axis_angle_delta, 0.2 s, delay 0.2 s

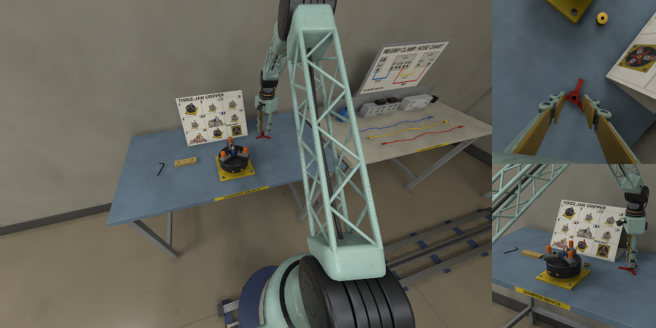R 931 -170 54, 0 0 -100, 86 50 0, 48. Camera 56 190 745, 65 -17 -74, -26 -97 0

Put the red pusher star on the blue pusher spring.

position: 0.0 0.0 -0.8; rotation: -0.37 -0.93 0.09 0.1
